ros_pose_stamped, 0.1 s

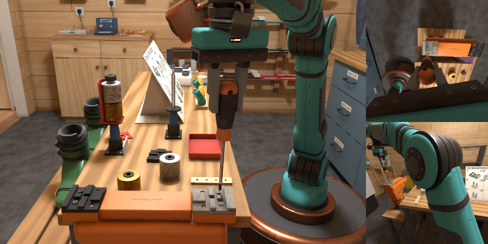R 830 -174 1117, 2 0 -100, 58 -81 1, 31. Camera 1338 -55 1292, -87 -33 -37, -36 93 1
pose: {position: {x: 0.8301, y: -0.1736, z: 1.1172}, orientation: {x: 0.952, y: 0.307, z: 0.009, w: 0.002}}
gripper: {position: 0.0315}

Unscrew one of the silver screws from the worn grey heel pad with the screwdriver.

pose: {position: {x: 0.8305, y: -0.1748, z: 1.1110}, orientation: {x: 0.964, y: 0.266, z: 0.009, w: -0.002}}
gripper: {position: 0.0217}
